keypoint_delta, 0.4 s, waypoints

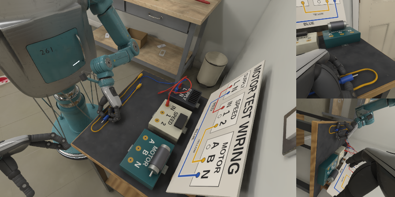R -214 433 125, 81 50 -31, 35 0 94, 96, tips 15 -12 123, 21 106 124, 4 106 125. L -129 581 358, -30 81 -51, -86 0 52, 10, tips 18 -29 107, 18 -65 107, 7 -43 74. Base. Camera 579, 5 77 64, 100 -7 0

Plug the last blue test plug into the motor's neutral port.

R500499500t500500500i500500500m500500500 L500502500504500498495500503t500495500i500500500m500500499 B500500500
